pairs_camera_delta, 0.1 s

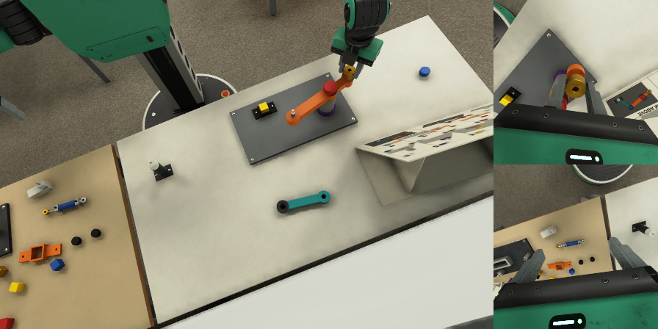R -610 -104 744, 14 33 93, 96 -26 -5, 110. L 286 -261 846, 14 34 93, 84 46 -29, 33. Camera 891, -14 -34 -93

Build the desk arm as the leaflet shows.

R: position x=+0 y=+0 z=+0 rotation rx=+0.0 ry=+0.0 rz=+0.0 | L: position x=+1 y=-2 z=+0 grip=-33
